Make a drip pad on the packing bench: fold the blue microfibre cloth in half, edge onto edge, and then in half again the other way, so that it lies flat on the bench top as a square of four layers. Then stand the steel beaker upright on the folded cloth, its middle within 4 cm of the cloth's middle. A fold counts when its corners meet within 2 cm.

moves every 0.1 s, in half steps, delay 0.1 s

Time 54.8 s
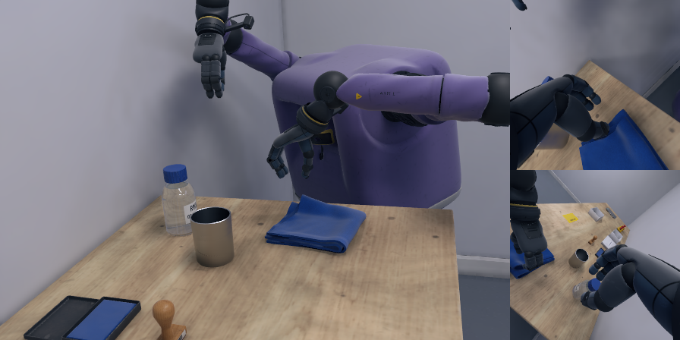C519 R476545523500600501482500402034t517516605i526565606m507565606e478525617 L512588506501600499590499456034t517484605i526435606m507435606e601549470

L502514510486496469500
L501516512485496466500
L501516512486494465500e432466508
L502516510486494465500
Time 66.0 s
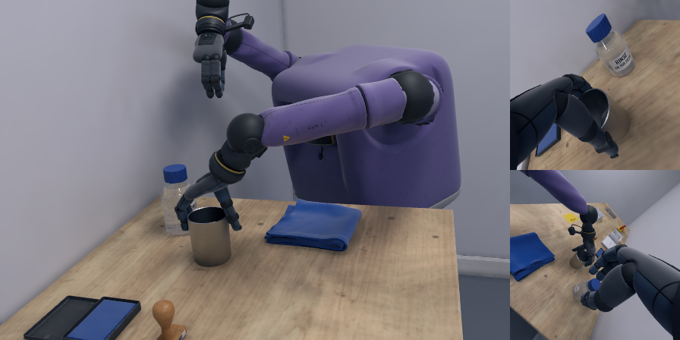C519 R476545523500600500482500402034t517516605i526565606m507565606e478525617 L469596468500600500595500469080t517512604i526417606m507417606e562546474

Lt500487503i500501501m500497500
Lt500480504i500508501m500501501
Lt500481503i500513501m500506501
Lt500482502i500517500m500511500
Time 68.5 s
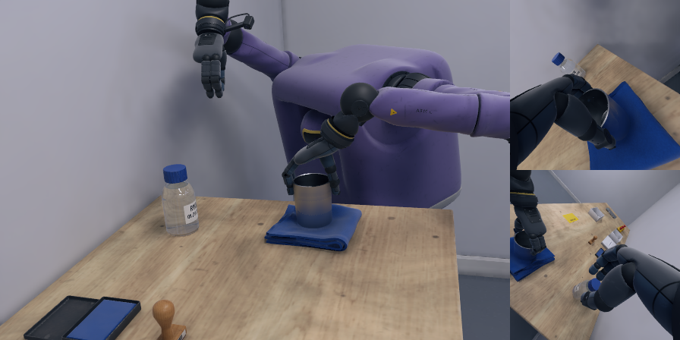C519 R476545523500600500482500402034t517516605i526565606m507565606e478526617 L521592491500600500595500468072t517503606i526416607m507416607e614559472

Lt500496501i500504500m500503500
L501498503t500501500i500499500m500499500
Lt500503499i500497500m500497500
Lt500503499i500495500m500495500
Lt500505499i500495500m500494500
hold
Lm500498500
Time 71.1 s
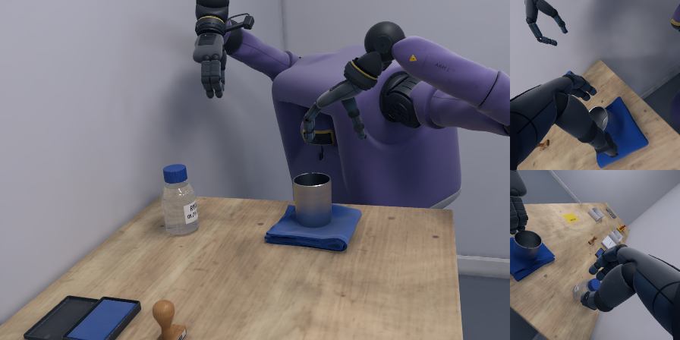C519 R476545523500600500482500402034t517516605i526565606m507565606e478526617 L533567498500600500595500469082t517511604i526408607m507408607e617559473

hold
hold
hold
hold
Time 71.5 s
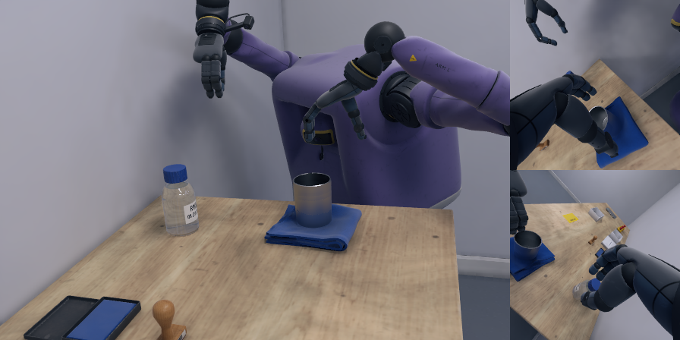C519 R476545523500600500482500402034t517516605i526565606m507565606e478526617 L533567498500600500595500469082t517511604i526408607m507408607e617559473

done
